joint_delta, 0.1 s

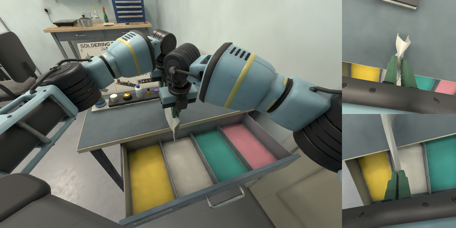R joints 125 -5 -86 68 -94 87 -142, 547 112 938, 14 10 -98, 57 -82 0, 2. L joints 121 19 -79 52 80 -98 67, 682 204 936, 6 4 -100, 57 -82 0, 9. Torso joints 356. Base. Head 17 43. Camera 211 25 1262, 70 22 -68, 30 -95 0

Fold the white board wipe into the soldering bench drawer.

R498546501564502504518498 L497488505521498495533496
